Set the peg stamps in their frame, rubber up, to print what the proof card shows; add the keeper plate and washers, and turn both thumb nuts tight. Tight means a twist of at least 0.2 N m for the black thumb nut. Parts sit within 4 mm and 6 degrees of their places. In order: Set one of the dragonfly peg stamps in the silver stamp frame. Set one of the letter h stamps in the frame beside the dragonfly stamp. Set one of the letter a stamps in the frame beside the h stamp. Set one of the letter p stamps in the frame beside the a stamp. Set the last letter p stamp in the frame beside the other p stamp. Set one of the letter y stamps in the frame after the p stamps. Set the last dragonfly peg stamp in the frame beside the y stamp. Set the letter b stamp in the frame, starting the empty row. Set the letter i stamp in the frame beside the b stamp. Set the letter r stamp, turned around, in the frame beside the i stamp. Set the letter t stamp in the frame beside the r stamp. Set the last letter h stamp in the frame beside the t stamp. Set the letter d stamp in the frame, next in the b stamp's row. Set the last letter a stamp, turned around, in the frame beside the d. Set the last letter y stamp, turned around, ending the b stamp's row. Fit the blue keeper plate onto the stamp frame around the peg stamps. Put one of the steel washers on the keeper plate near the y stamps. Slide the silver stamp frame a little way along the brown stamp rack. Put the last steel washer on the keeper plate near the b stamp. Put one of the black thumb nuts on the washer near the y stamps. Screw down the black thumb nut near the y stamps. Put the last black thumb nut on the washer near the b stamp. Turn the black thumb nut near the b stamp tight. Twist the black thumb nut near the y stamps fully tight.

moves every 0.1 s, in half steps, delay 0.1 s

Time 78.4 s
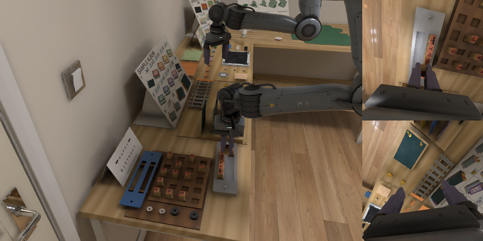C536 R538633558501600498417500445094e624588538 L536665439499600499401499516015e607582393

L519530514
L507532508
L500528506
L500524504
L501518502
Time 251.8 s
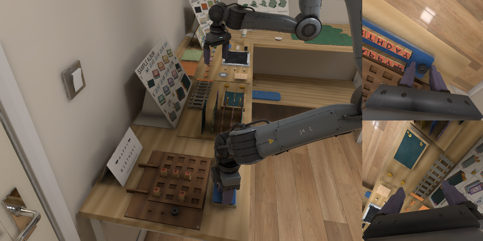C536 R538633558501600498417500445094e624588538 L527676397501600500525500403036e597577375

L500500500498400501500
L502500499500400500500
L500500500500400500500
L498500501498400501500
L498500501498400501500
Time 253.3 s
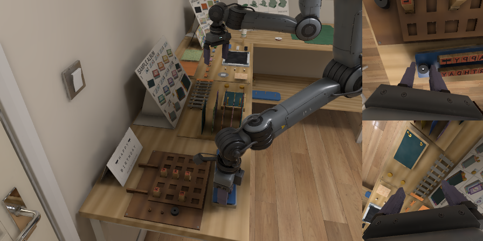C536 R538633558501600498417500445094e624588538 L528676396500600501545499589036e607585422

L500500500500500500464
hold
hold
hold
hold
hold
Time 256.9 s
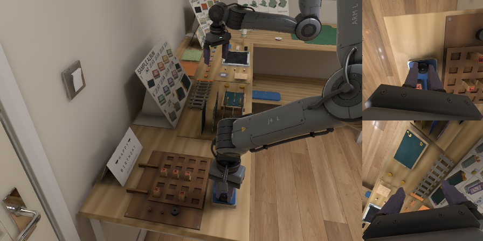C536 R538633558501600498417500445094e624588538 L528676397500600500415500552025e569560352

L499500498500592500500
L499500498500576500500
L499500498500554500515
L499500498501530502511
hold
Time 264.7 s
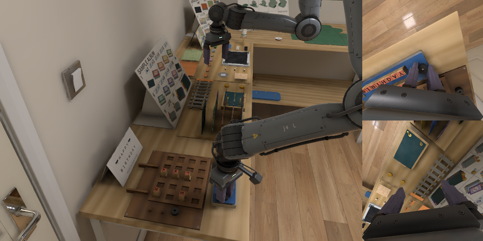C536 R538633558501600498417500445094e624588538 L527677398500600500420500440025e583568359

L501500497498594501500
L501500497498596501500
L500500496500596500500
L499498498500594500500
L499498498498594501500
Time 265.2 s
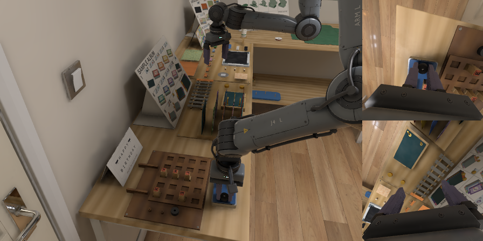C536 R538633558501600498417500445094e624588538 L528677397499600500402499519025e572561353

L499498498498594501500
L497500499498594501500
L497498499498584501500
L497498499498564501500
L497498499500542500500
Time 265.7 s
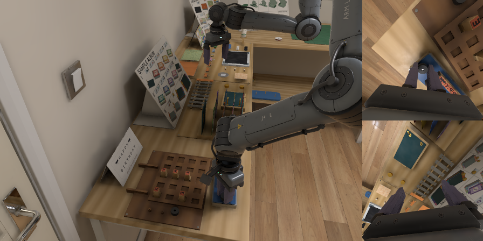C536 R538633558501600498417500445094e624588538 L528677397500600500457500590025e564556351

hold
hold
hold
L497498499501500502515
L497498499500500500511
hold
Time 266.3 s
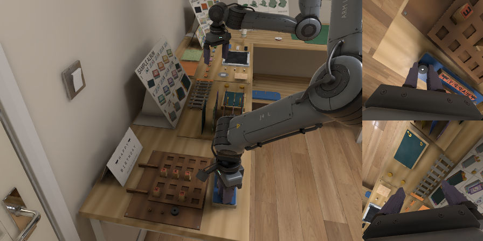C536 R538633558501600498417500445094e624588538 L528677396499600501469499595025e562555350

hold
L498498501
hold
hold
hold
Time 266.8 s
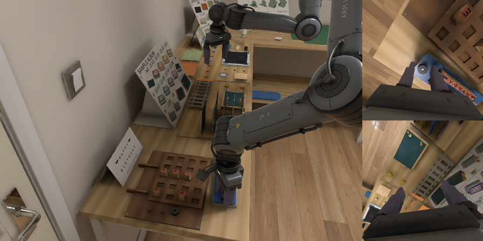C536 R538633558501600498417500445094e624588538 L528677396500600500469500595040e562555351

L499500498501488502500
L499500498501466502500
L500500500500442500500
L499500503499418498500
L500502500499402498500
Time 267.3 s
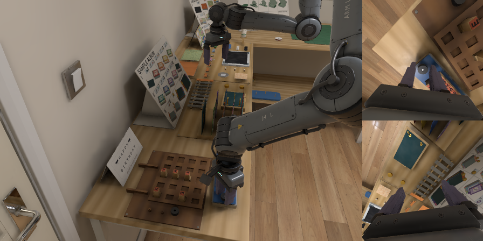C536 R538633558501600498417500445094e624588538 L528677396499600500446499584036e564556351

L500502500500398500500
L500500500498398501500e539522512
L500500500498398501500
L500502500500398500500
L500500500500400500500
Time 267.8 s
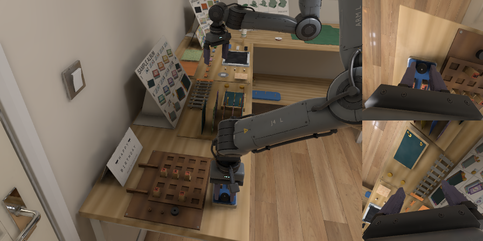C536 R538633558501600498417500445094e624588538 L527677397500600499401500514036e573562354

L500500500500398500500
L501500502500398500500
L500500500500398500500
L498500501500400500500
L500502500500400500500
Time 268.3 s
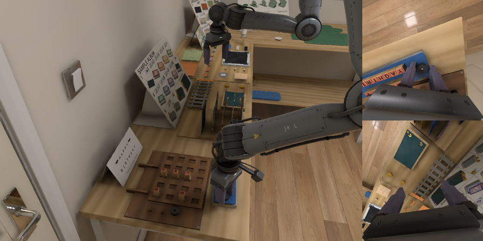C536 R538633558501600498417500445094e624588538 L527677397500600500441500419036e585569360

L500500500500398500500
L500500500500398500500
L500500500498400501500
L500500500498400501500
L500500500500398500500
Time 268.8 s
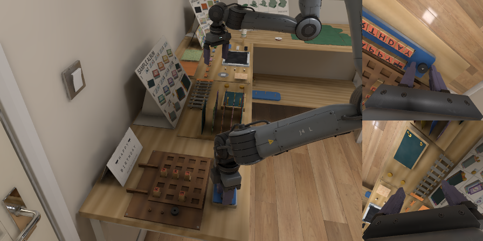C536 R538633558501600498417500445094e624588538 L526677397501600500534500406036e597577375

L500502500500398500500
L501502502500400500500
L500500500500400500500
L498498501498400501500
L498498501498400501500
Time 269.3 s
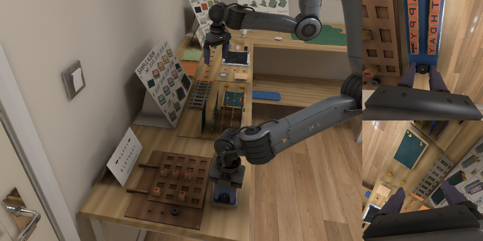C536 R538633558501600498417500445094e624588538 L527677396501600501594500467036e606584398

L497500499498400501500e505506561
L497500499500400500500e500504554
L497498499498400501500
L498498501498412501500
L498500501500432500500
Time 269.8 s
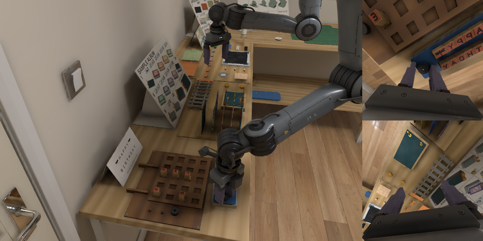C536 R538633558501600498417500445094e624588538 L527677396500600501573499568036e608585416

L498500501500458500500
L500500500498482501500
hold
hold
hold
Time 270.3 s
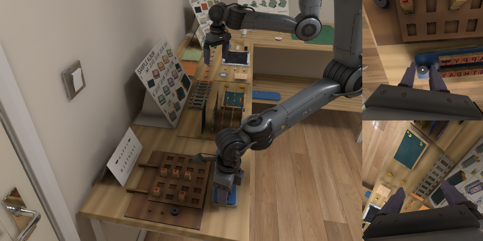C536 R538633558501600498417500445094e624588538 L528677396499600501545500589036e607585422

L500500500500502500495
hold
hold
hold
L500500500500500500495
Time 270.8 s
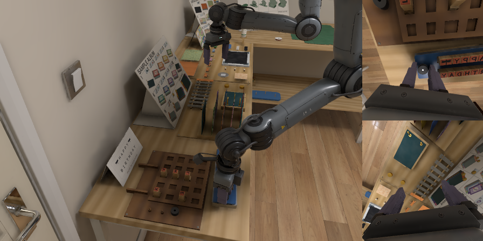C536 R538633558501600498417500445094e624588538 L527677396499600501546500589031e607585422

hold
L497500499500500500495
hold
hold
hold
L497500499500514500500
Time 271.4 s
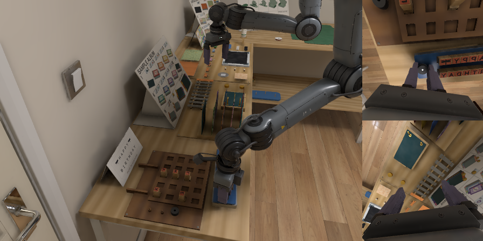C536 R538633558501600498417500445094e624588538 L528677396499600501546499589025e607585422

L497500499500542500500
L499500498500562500500e507500458
L499500498498570501500e507500454
L499500498498570501500e504498457
L499500498500568500500e502498456
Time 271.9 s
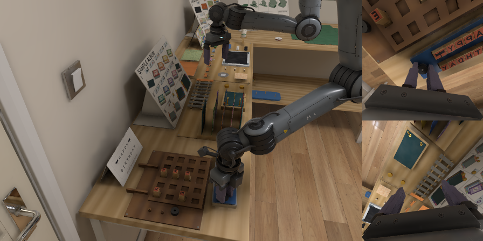C536 R538633558501600498417500445094e624588538 L527677396500600501577499564025e608585415

L499500498500554500500
L499500498500526500500
hold
hold
L499500498498530501500
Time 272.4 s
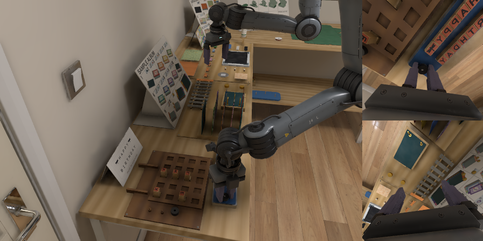C536 R538633558501600498417500445094e624588538 L527677396500600501595499531025e608585409

L499500498498558501500
L499500498500568500500
L499500498500564500500
L499498498500540500500
hold
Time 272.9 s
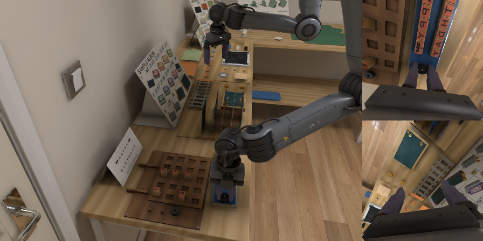C536 R538633558501600498417500445094e624588538 L527677396501600501599499485025e607584400

hold
hold
hold
L497498499500530500500e494494468
L497500499500558500500
L497500499500568500500
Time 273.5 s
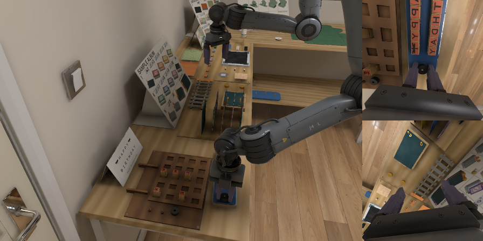C536 R538633558501600498417500445094e624588538 L527677396501600501593499464025e606584396

L497500499498564501500
L497500499498540501500
hold
hold
L497500499501528502500
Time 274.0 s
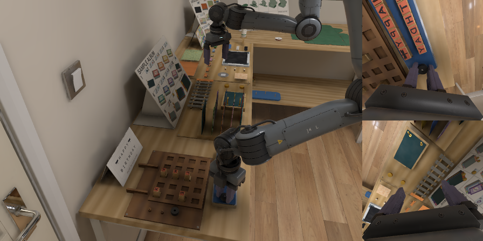C536 R538633558501600498417500445094e624588538 L527677396501600500574499433025e603581386

L497500499501558502500
L497500499500568500500
L497500499500564500500
L497500499500540500500
hold
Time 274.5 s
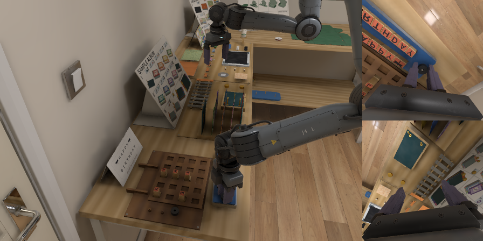C536 R538633558501600498417500445094e624588538 L527677397501600500537500407025e598578377

hold
L497498499500528500500
L497498499501558502500e471478455
L497498499501568502500
L497498499500564500500
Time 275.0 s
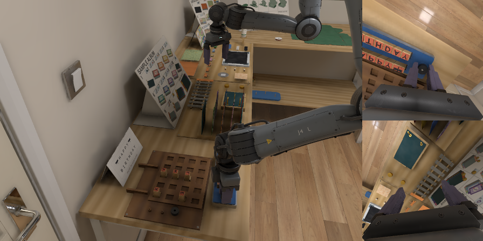C536 R538633558501600498417500445094e624588538 L527677397501600500503500400025e595575371

L498498501498540501500
hold
L498498501
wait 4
L496496501
hold
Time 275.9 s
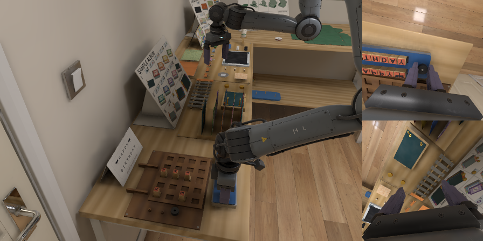C536 R538633558501600498417500445094e624588538 L527677397501600499479499402025e591572366

hold
L500498500
hold
L500498500502516499500
L500498500500544500500
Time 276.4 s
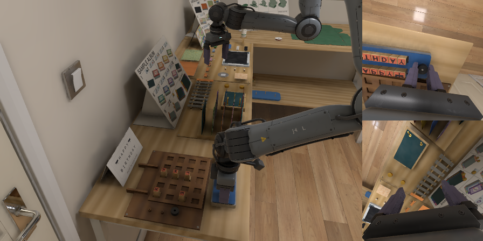C536 R538633558501600498417500445094e624588538 L526677397500600499479499402025e590573366

L500496500500562500500
L500496500500568500500
L500496500500552500500
L500498500500524500500
hold
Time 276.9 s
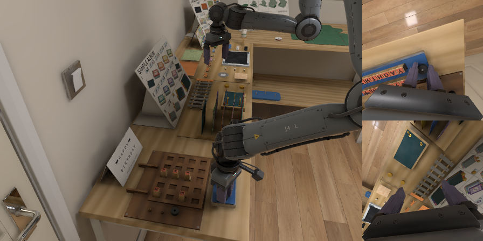C536 R538633558501600498417500445094e624588538 L527677397500600499435499424025e584568359

hold
hold
L500498500500528500500
L500498500500558500500
L498496501500566500500
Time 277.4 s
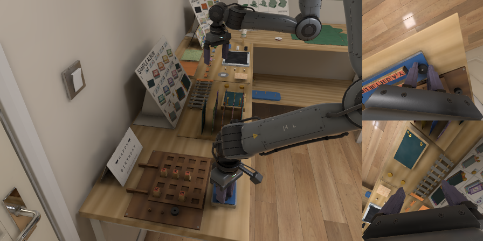C536 R538633558501600498417500445094e624588538 L527677397500600499427500432025e582567358

L498496501500562500500
L500496500500538500500
L500498500500512500500
L500498500500502500500
hold
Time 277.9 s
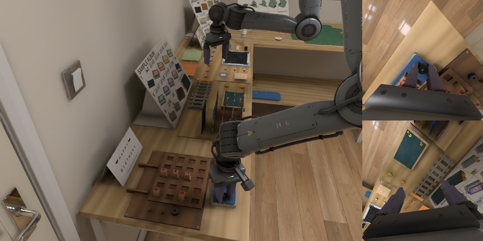C536 R538633558501600498417500445094e624588538 L527677397500600499405500469025e577564355

L500496500500504500500
L498498501500528500500
L498498501500556500500
L500498500500566500500
L500498500500562500500
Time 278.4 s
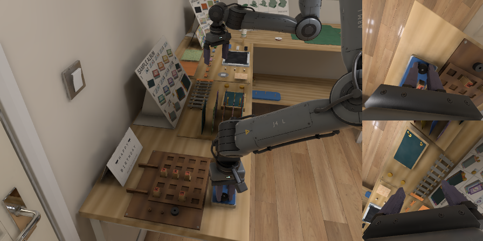C536 R538633558501600498417500445094e624588538 L527677397500600499400499497025e574562354

L500498500500538500500
hold
L500496500500502500500
hold
L500498500
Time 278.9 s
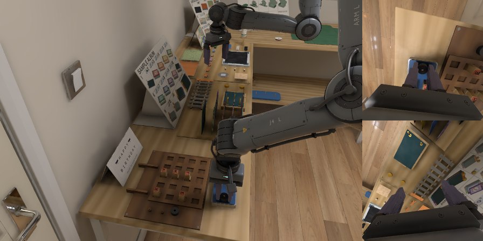C536 R538633558501600498417500445094e624588538 L527677397499600499402499521025e571560353

L500498500500504500500
L500498500500528500500
L498496501500554500500
L498496501500566500500
L500498500500564500500
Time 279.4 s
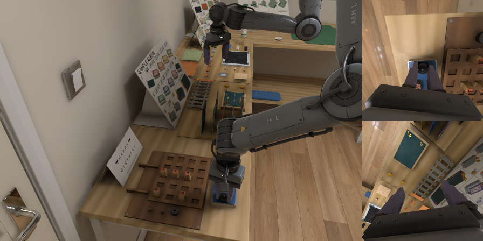C536 R538633558501600498417500445094e624588538 L527677397499600499412500547025e569559352

L500498500500538500500
L500496500500512500500
hold
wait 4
L502498499
hold
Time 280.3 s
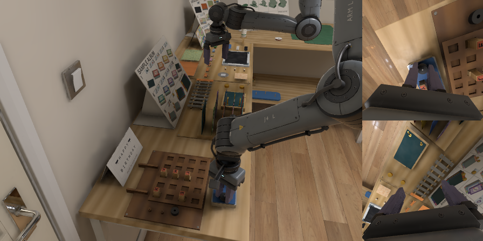C536 R538633558501600498417500445094e624588538 L527677397499600499425500567025e566558351

hold
L499496498
hold
L499496498500492500500
L499496498500476500500
L499498498500456500500
L499498498500438500500
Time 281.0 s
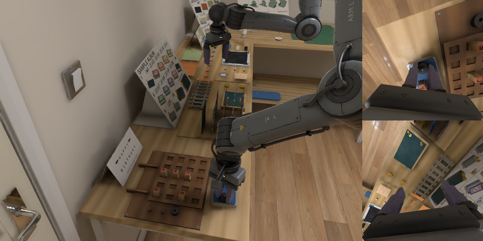C536 R538633558501600498417500445094e624588538 L528677397499600500420499560025e567558351

L499498498500426500500
L499498498500424500500
L499496498500424500500
L499496498500422500500
L499498498500424500500
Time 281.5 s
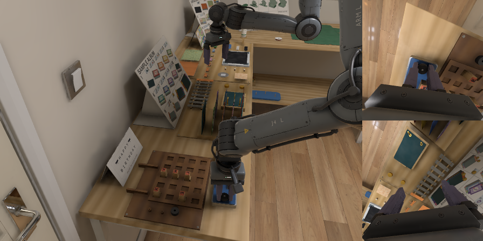C536 R538633558501600498417500445094e624588538 L527677397499600499400499504025e573561353

L499498498500424500500e535522518
L499496498500422500500
L500496500500424500500
L497496499500432500500
L497498499500448500500
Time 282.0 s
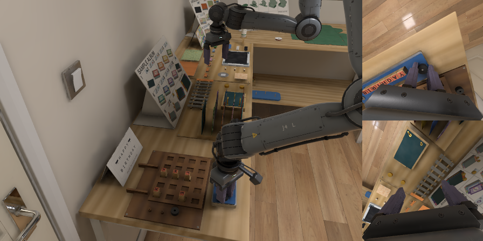C536 R538633558501600498417500445094e624588538 L527677397500600499429500430025e582567358

L499498498500468500500
hold
L499496498500498500500
hold
hold
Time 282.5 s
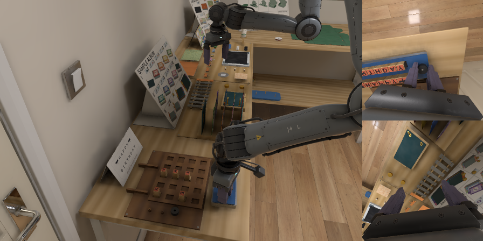C536 R538633558501600498417500445094e624588538 L527677397500600500450500413025e586569361

L497496499500480500500
L497496499500456500500
L500498500500434500500
L502498499500416500500
L502498499500408500500
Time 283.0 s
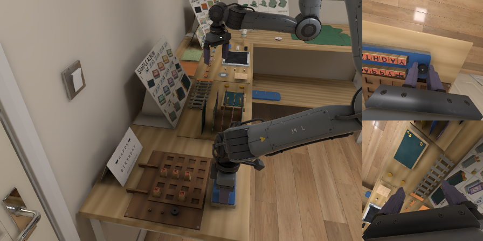C536 R538633558501600498417500445094e624588538 L526676397501600500479500402025e590572365

L500498500500408500500
L498498501500408500500
L498498501500406500500
L500498500500406500500
L500498500500408500500
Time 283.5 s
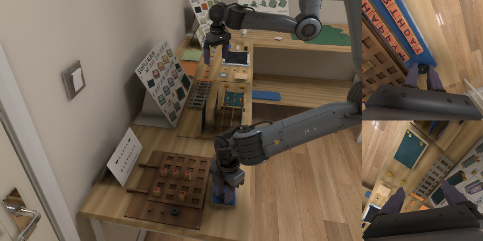C536 R538633558501600498417500445094e624588538 L526677396501600501570500429025e601580381

L500498500500408500500
L500498500500408500500
L500498500500408500500e513510566
L500498500500408500500e509508561
L500498500500408500500e507506562
